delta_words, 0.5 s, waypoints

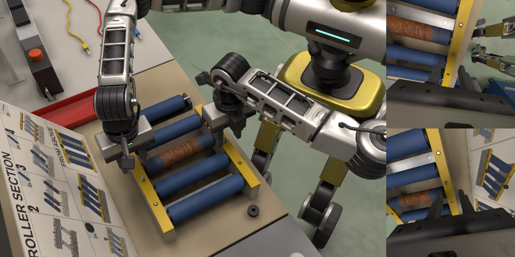R -172 724 459, 0 100 0, -89 0 -46, 38. L 45 725 526, 0 100 0, 89 0 46, 38. Camera 842, -4 79 61, 100 5 0

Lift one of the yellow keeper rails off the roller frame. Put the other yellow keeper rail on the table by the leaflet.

R right 14 down 41 near 16 tipaway 0 L left 7 down 40 away 19 tipaway 0
